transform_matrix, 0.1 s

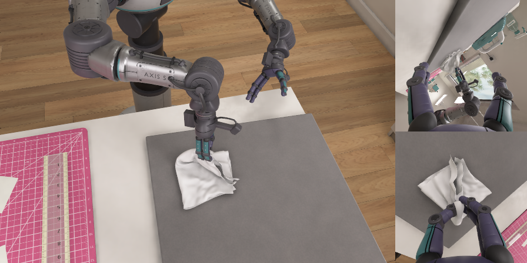R 433 -358 933, 22 -23 -95, 15 -95 27, 0, tips 0 -5 97, 8 3 98, -8 2 98. L 466 -133 921, 23 -93 -29, 74 -3 67, 83, tips 0 50 95, 8 -49 96, -8 -49 96. Camera 583 -679 1510, -28 51 -82, 85 52 3
right matrix: 0.963 0.153 0.221 0.433 0.204 -0.951 -0.232 -0.358 0.175 0.269 -0.947 0.933; gripper: 0.000; thumb: 0.000 -0.005 0.097; index: 0.008 0.003 0.098; middle: -0.008 0.002 0.098
left matrix: 0.634 0.738 0.233 0.466 0.373 -0.028 -0.927 -0.133 -0.678 0.675 -0.293 0.921; gripper: 0.083; thumb: 0.000 0.050 0.095; index: 0.008 -0.049 0.096; middle: -0.008 -0.049 0.096

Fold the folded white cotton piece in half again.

right matrix: 0.968 0.107 0.229 0.436 0.146 -0.975 -0.164 -0.370 0.206 0.193 -0.959 0.935; thumb: 0.000 0.005 0.092; index: 0.008 -0.006 0.094; middle: -0.008 -0.007 0.094
left index: 0.008 -0.049 0.097; middle: -0.008 -0.049 0.097
